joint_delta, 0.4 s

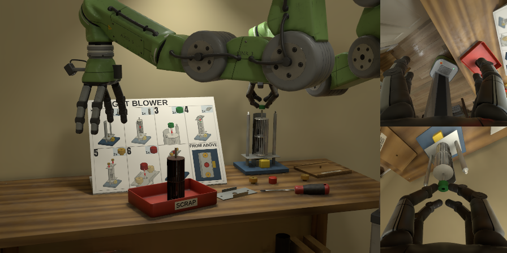R joints 18 0 57 61 123 117 85, 572 -435 1094, 26 -40 -88, 84 54 0, 17, tips 18 -17 146, 18 16 146, -18 10 144, -18 -10 144. L joints 11 -8 88 35 116 152 -138, 516 280 1113, 0 0 -100, 45 -89 0, 126, tips 18 74 147, 18 -74 147, -18 -74 147, -18 74 147. Torso joints 848. Base. Camera -372 916 1298, 68 -71 -18, -72 -69 0

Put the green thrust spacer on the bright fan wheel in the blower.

R499501496500502496504485t500505498i500494498m500500500r500500500 B500500500
